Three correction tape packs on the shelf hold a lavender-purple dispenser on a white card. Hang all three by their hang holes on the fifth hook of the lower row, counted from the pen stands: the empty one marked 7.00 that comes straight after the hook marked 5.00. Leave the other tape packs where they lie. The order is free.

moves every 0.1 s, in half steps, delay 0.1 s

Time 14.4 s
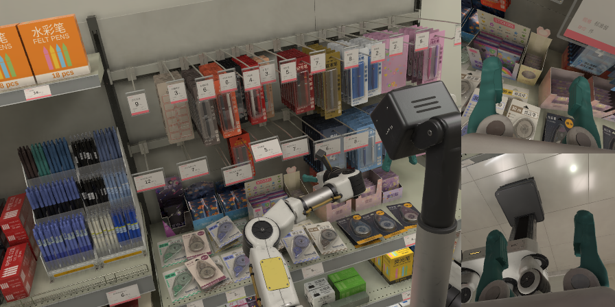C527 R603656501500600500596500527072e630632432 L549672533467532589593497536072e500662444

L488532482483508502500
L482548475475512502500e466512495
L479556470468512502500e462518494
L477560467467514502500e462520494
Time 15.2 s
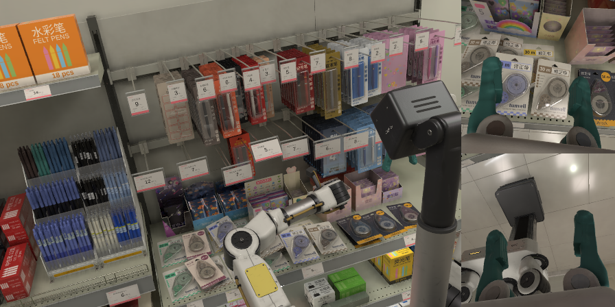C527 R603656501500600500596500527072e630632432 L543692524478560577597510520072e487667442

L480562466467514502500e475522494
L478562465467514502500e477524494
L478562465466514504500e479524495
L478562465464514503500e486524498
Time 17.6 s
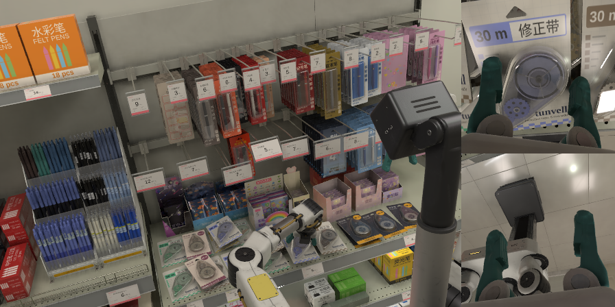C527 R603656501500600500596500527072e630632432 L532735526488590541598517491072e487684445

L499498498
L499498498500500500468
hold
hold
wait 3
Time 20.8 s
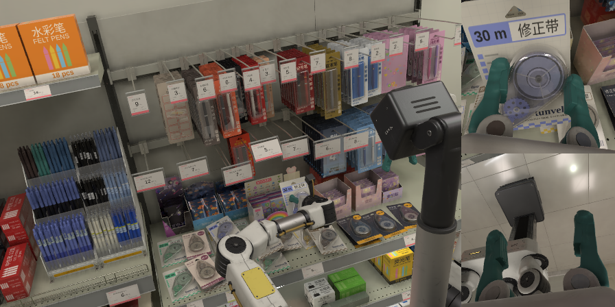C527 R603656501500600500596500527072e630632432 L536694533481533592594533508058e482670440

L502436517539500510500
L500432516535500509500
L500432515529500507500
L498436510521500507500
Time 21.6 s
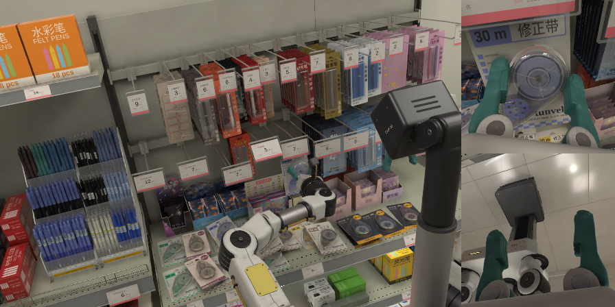C527 R603656501500600500596500527072e630632432 L537671539480500598591537519058e485665440

hold
hold
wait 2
L498500501
L497504505
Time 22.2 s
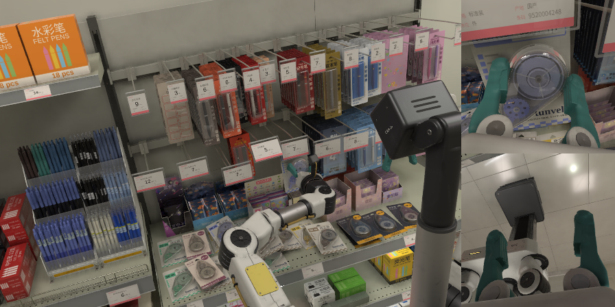C527 R603656501500600500596500527072e630632432 L537669539480499598591537519058e485664440

L497504505
L497504505
L497504505
L496506507
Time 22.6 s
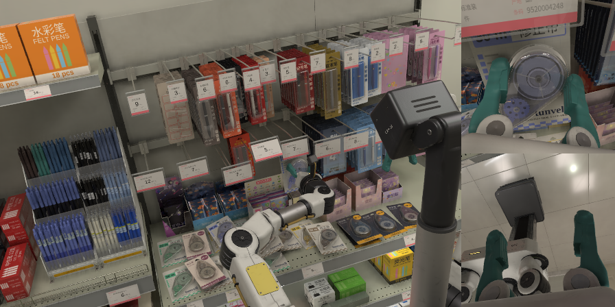C527 R603656501500600500596500527072e630632432 L536670541480499598591537519058e486665440

L494506507
L494506507
L496504507502502500500
L496504507
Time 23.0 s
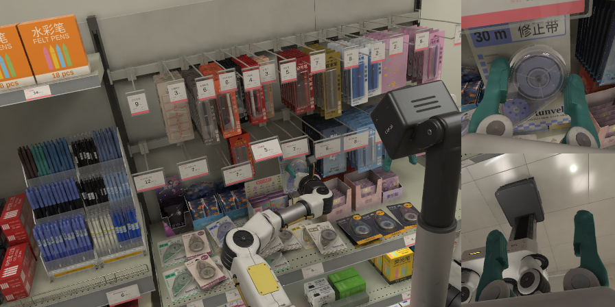C527 R603656501500600500596500527072e630632432 L535672543480499598591537519058e486666441

L497502505
hold
hold
hold
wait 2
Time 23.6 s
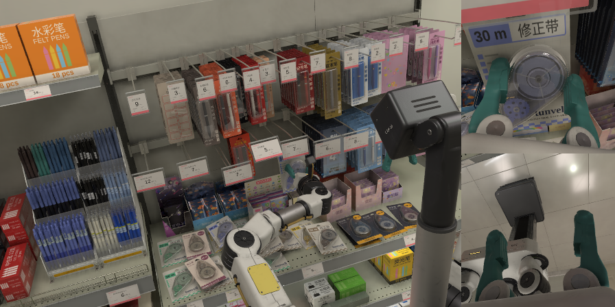C527 R603656501500600500596500527072e630632432 L535673545481498598591537518058e487667441

L497496495
hold
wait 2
L496500509504498501500
L492500525508498502500
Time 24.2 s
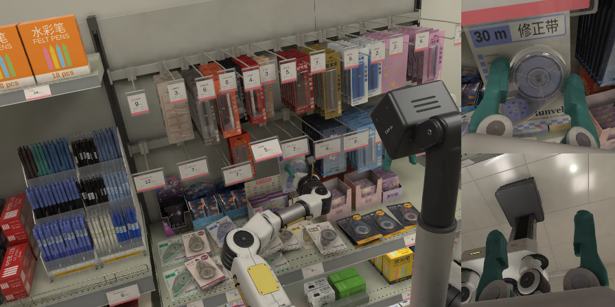C527 R603656501500600500596500527072e630632432 L535672545481498598591537518058e486667441

L488500538512500503500e517526515
L484500545515500504500
L483500549517500504500
L484498547519502505500
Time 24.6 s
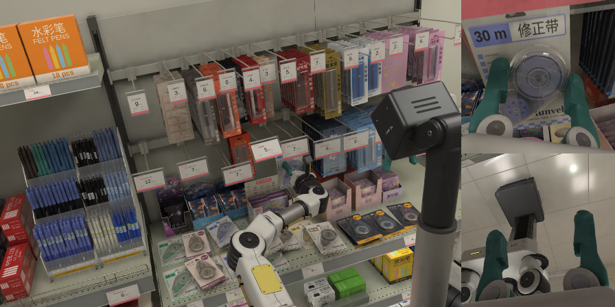C527 R603656501500600500596500527072e630632432 L533673553480491597590537522058e490671444

L486500538515502504500
L489500528512500503500
L492498515506500501500
hold
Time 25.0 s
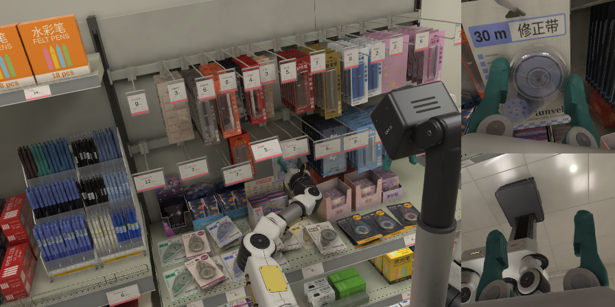C527 R603656501500600500596500527072e630632432 L530673562481480596589537526058e496676447

hold
hold
L499498498502500500514
L499498498
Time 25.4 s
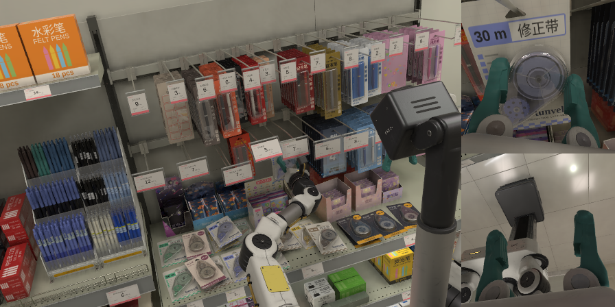C527 R603656501500600500596500527072e630632432 L530673563481479596589537526058e497676447

hold
hold
hold
hold
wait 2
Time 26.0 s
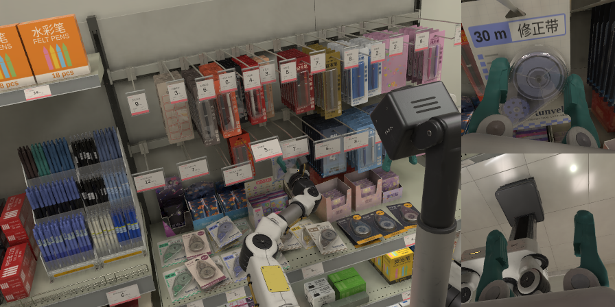C527 R603656501500600500596500527072e630632432 L530673563481478596589537526058e497676447

hold
hold
L499498496
L502500486
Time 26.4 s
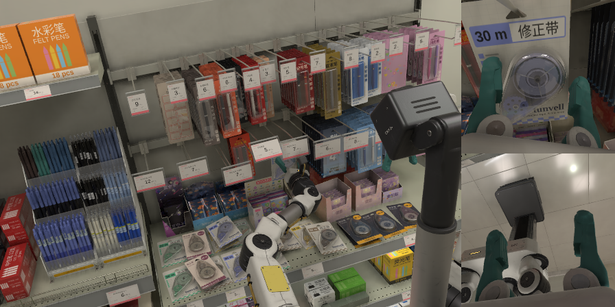C527 R603656501500600500596500527072e630632432 L530673563481478596589537526072e497676447

L505502474
L509512459e473500491
L510522445498500500500e466502489
L500538434492500498500e456500485
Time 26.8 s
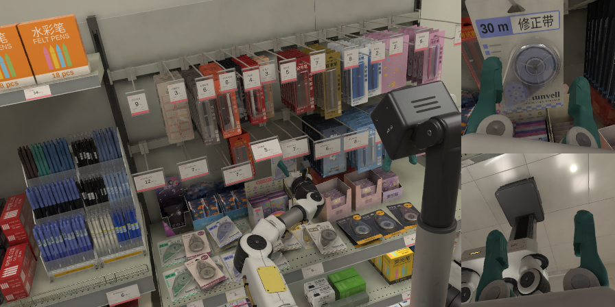C527 R603656501500600500596500527072e630632432 L532676557481478596589537526072e493675446

L489550429483498494500e450498479
L474548440473498491500
L461540453468498490500
L453534459464498489500
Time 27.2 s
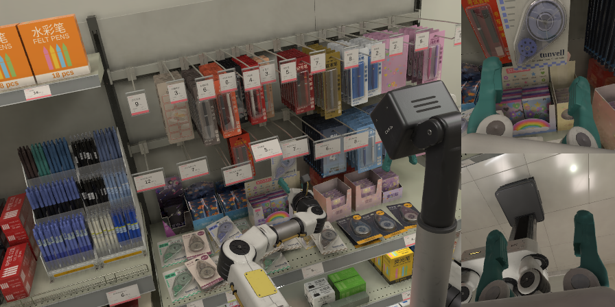C527 R603656501500600500596500527072e630632432 L530684545480490598590537522072e483674442

L451534458464498489500
L453534459464498487500e456488464
L453534459462498486500e459492465
L453534459462498488500e464488464
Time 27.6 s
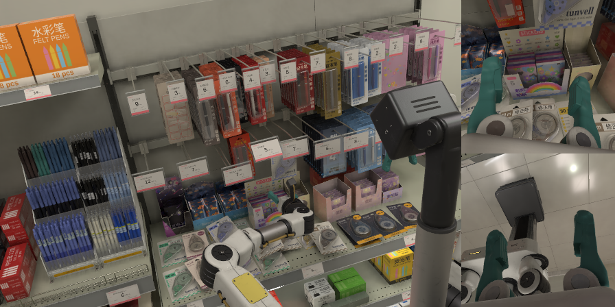C527 R603656501500600500596500527072e630632432 L519693535480520596593533513072e473671434

L453532459464498489500e466486462
L453532459464498489500e470488463
L453532457462498488500e472490464
L453532457462498488500
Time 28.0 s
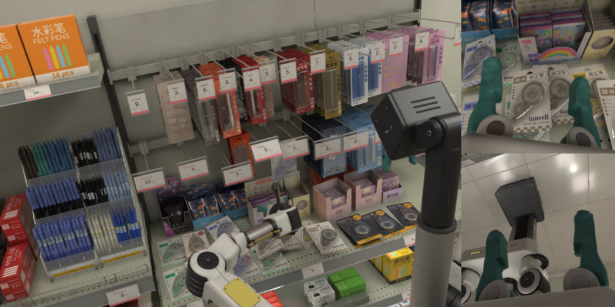C527 R603656501500600500596500527072e630632432 L509700527481546587596528506072e466668426

L455532458462498486500
L454534455462498488500
L454532455462500488500
L454530455462500488500e481510477
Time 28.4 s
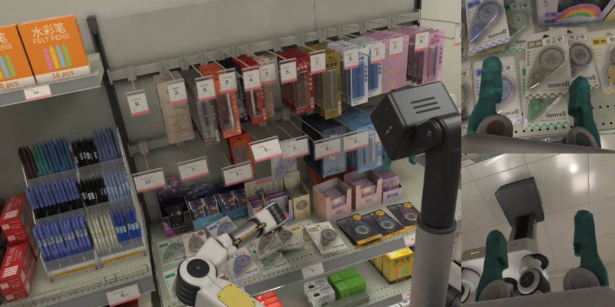C527 R603656501500600500596500527072e630632432 L500708518485568571598520500072e461667419

L453532457462498488500
L454532455462498488500
L456532456462498486500
L456530456464498489500
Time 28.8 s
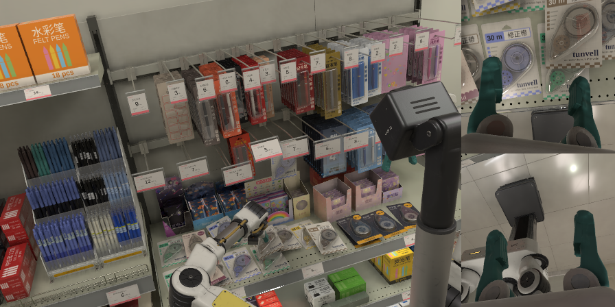C527 R603656501500600500596500527072e630632432 L491714509492586551599511497072e457669414

L456530456464498489500
L462526461468498490500
L471518470475500492500
L482510481485500496500
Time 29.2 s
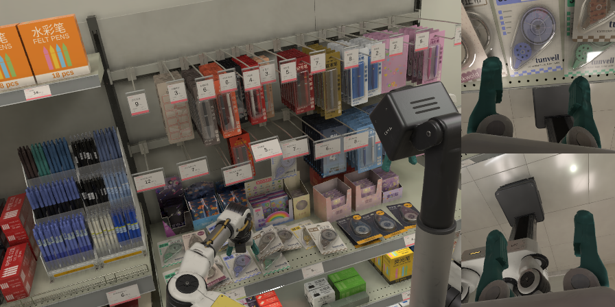C527 R603656501500600500596500527072e630632432 L482721501499596529600503496072e455671412

hold
hold
hold
hold
hold
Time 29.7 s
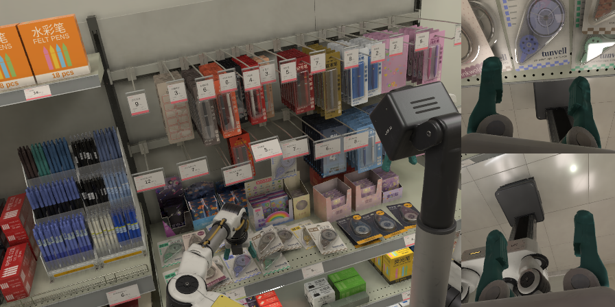C527 R603656501500600500596500527072e630632432 L481722500500597525600501496072e455672412

L500498500
hold
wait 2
L502512515
L504528534
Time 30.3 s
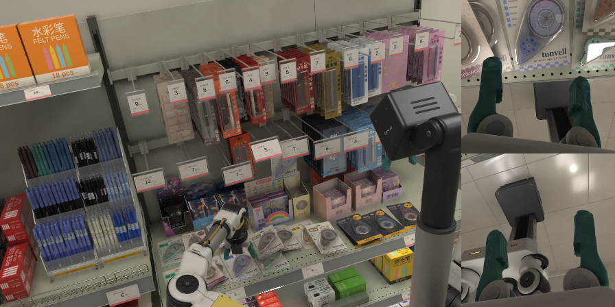C527 R603656501500600500596500527072e630632432 L481722500500597525600501496072e455672413

L503544552500500498500
L501550560500500498500
L500548548
L501540529500500500500
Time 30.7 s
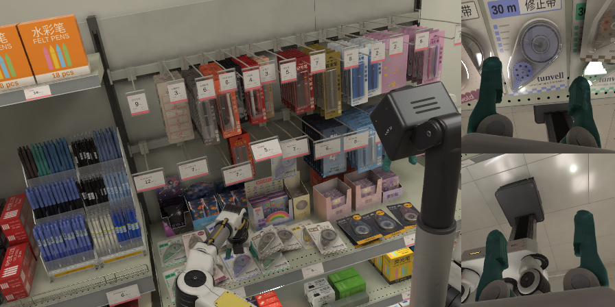C527 R603656501500600500596500527072e630632432 L481730510501597524600500496072e459677422

L501532513
L500528506
L499522504
L500518500
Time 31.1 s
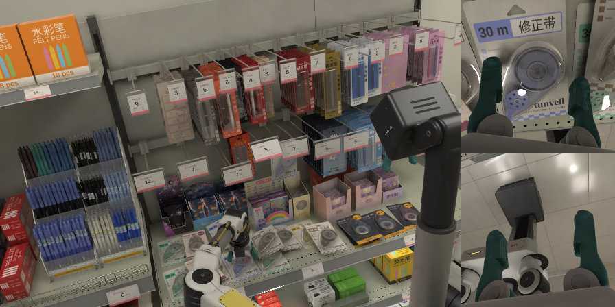C527 R603656501500600500596500527072e630632432 L481738515501597524600500496072e462681426

L500510498
hold
hold
L500498498500500500468
hold
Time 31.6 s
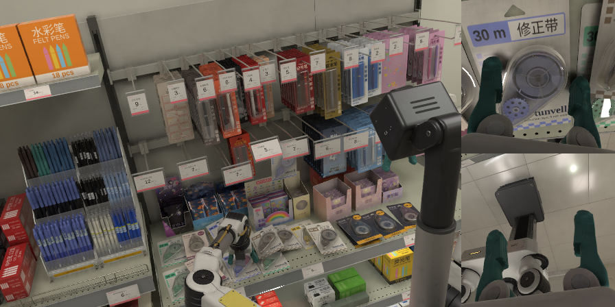C527 R603656501500600500596500527072e630632432 L481740515501597524600500496072e462682426

hold
hold
hold
hold
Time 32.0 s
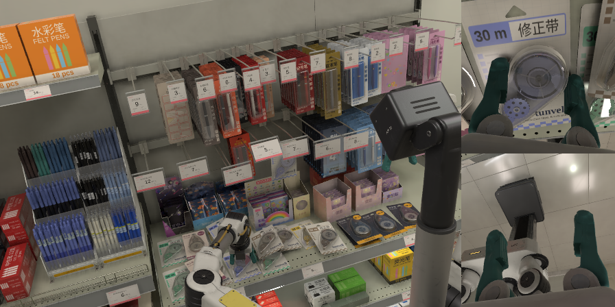C527 R603656501500600500596500527072e630632432 L481740515501597524600500496058e462682426

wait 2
L500490498
L500480498502500499500
L499468496
L500462494504500501500
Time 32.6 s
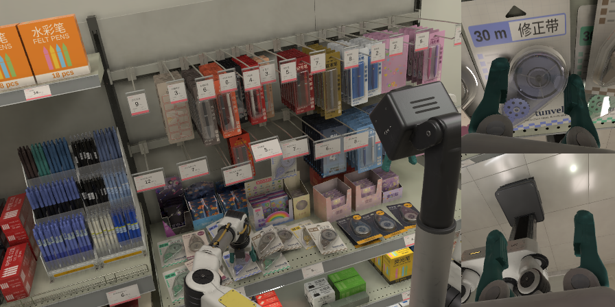C527 R603656501500600500596500527072e630632432 L481738515501597525600500496058e462681426

L502450490505500503500
L503442486506500501500e490482483
L504438485506500501500
L504442485506500501500
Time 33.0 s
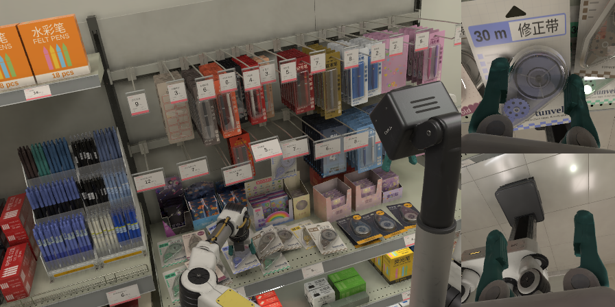C527 R603656501500600500596500527072e630632432 L482729513500596528600501496058e460677423

L502462490504500501500
L501486496
hold
hold
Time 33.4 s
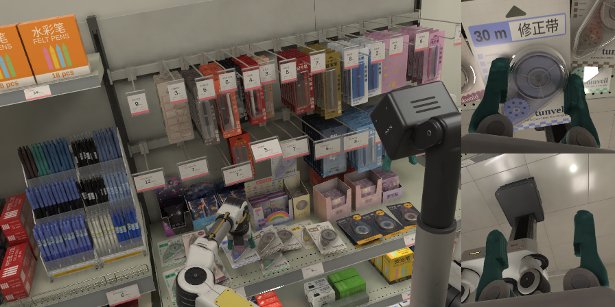C527 R603656501500600500596500527072e630632432 L482721512499595531600502496058e459674420

L515490504510500502500
L532480510519502507500
L547472516527502509500
L557466521532502510500
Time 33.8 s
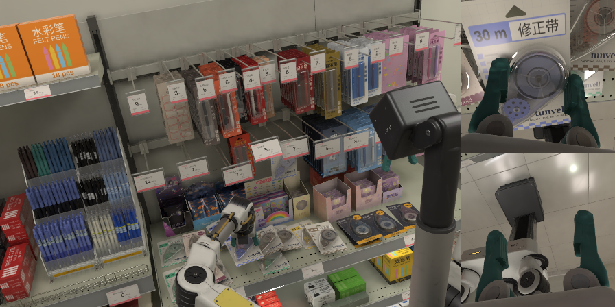C527 R603656501500600500596500527072e630632432 L486719513497592539600506496058e459673420

L562464524536502511500
L564462525536502511500
L562462524536502511500
L562462524536504511500e518488517
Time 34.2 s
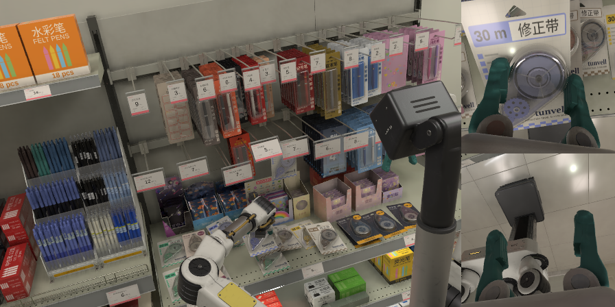C527 R603656501500600500596500527072e630632432 L499712519490579560599515497058e461668421

L562462522536504511500e519496521
L562462522536502511500
L562462522536502511500
L562462522536502511500
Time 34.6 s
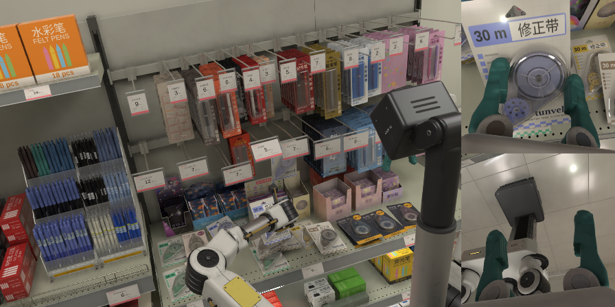C527 R603656501500600500596500527072e630632432 L511705524486563576597522499058e466665425

L560458522536502511500
L556456523536502511500e533504531
L554452524536502511500e535508532
L549450525536500511500
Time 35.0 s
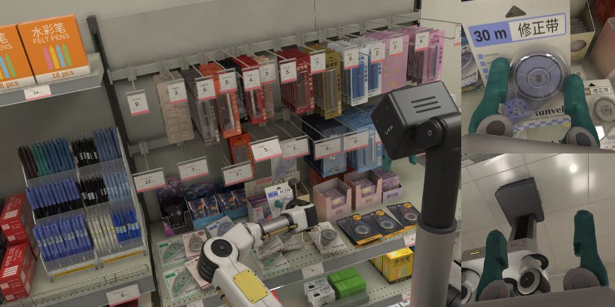C527 R603656501500600500596500527072e630632432 L525696530483537591595531506058e473664432

L545444526536500511500
L539438526536500511500
L531434524533500508500
L524434521527500507500e527498515
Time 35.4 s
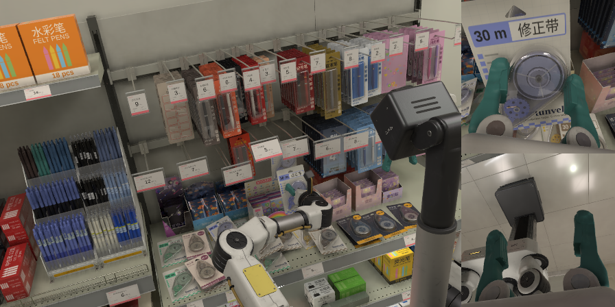C527 R603656501500600500596500527072e630632432 L535684536481511598592536514058e482664438

L511440513517500504500e515496506
L500448506512500503500e506492500
L498458501
L496466499504500501500
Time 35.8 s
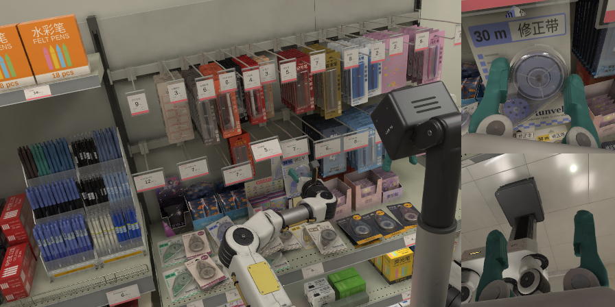C527 R603656501500600500596500527072e630632432 L537672539481499598591536518058e486663439

L496478499
hold
R499498498 L499498498
hold
hold
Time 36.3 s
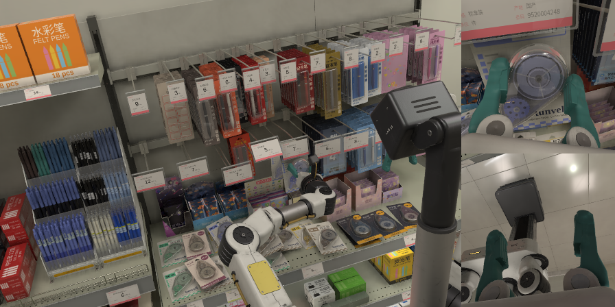C527 R603656501500600500596500527072e630632432 L537669539481498598591536518058e486661439

hold
hold
L497498495
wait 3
L498498501
L497500505500500502500
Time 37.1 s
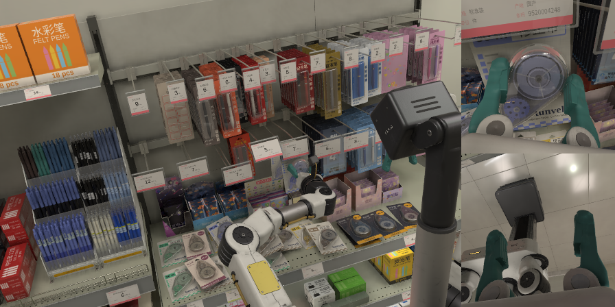C527 R603656501500600500596500527072e630632432 L537669539481498598591536518058e486661439

L496502507
L494502507498500500500
L495502505
L497502505
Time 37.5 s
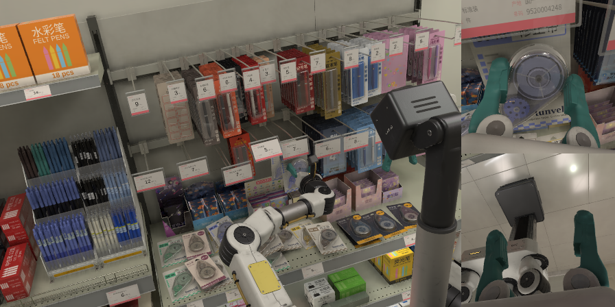C527 R603656501500600500596500527072e630632432 L536670541481499598591537518058e487661439

L497504505
L495506505
L495506505
L496504507
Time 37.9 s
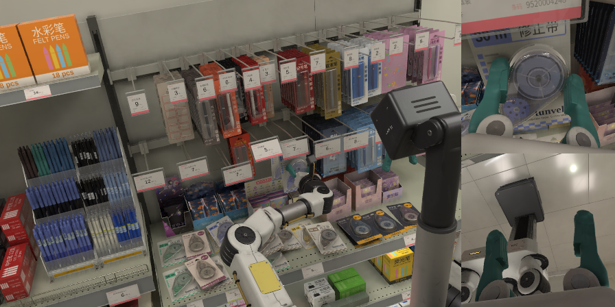C527 R603656501500600500596500527072e630632432 L536671543481499598591537518058e487662440

L496502507502500500500
L497502505
L497502503502500500500
L498500500
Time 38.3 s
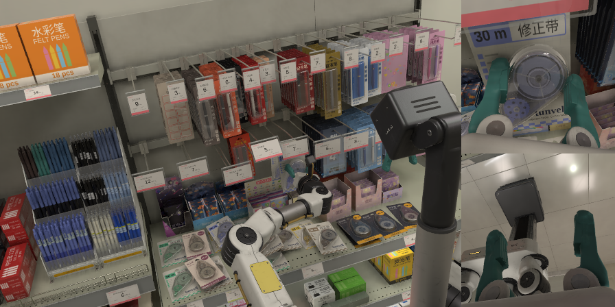C527 R603656501500600500596500527072e630632432 L535672545481499598591537518058e488663440

hold
hold
L494498509506500501500
L490500524512500503500
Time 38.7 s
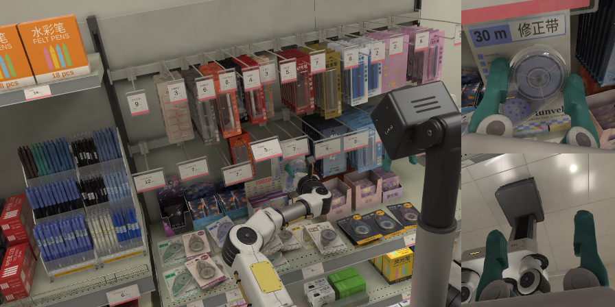C527 R603656501500600500596500527072e630632432 L535672545481498598591537518058e488663441

L486502538517500504500
L485500544521500505500e521538522
L486500538521500505500
L489500528517500504500
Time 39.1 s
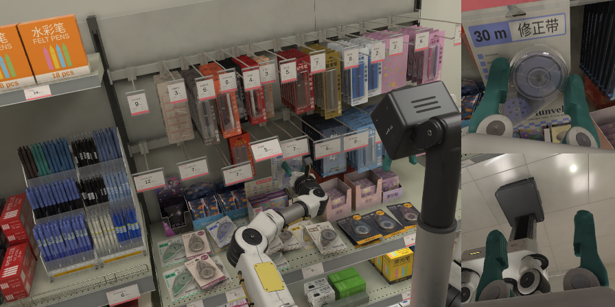C527 R603656501500600500596500527072e630632432 L533673553481487597590538523058e491668444

L495498513512502503500
hold
hold
L497498497
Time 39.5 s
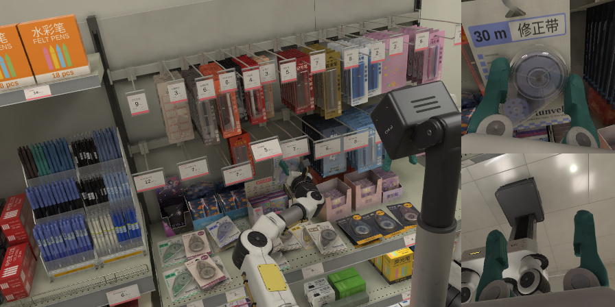C527 R603656501500600500596500527072e630632432 L531673557482478596589538526058e493672446

hold
L499498498
L499498498500498500515
hold
L499498496500500500500
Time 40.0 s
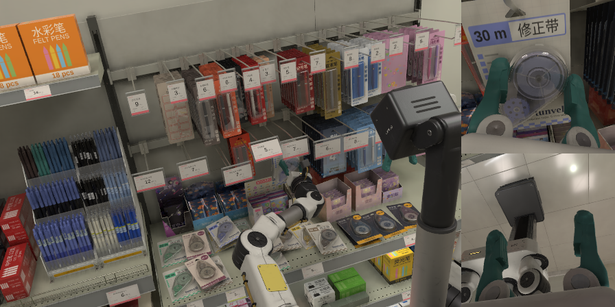C527 R603656501500600500596500527072e630632432 L531673557481478596589538526058e494672446

hold
hold
hold
L501498488
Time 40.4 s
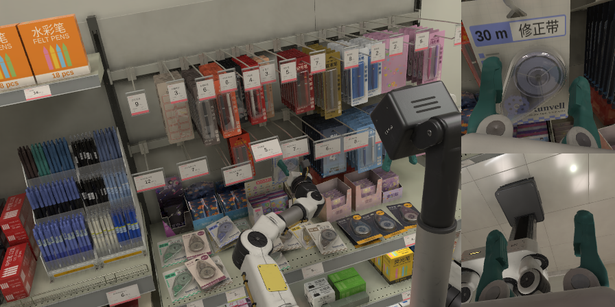C527 R603656501500600500596500527072e630632432 L531673557481478596589538526072e493672446

L506502470
L505518456499500498500
L499544448495502495500
L486556451491504477500e456520487
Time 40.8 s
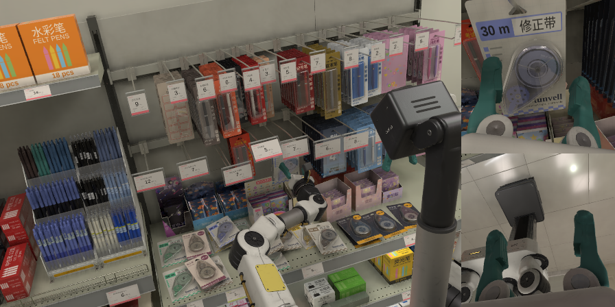C527 R603656501500600500596500527072e630632432 L532675552481479596589538526072e491671444

L471548461490508450500e445532482
L459534473493512430500e442536477
L458528477493510422500e446540476
L460522479493508422500e451546475
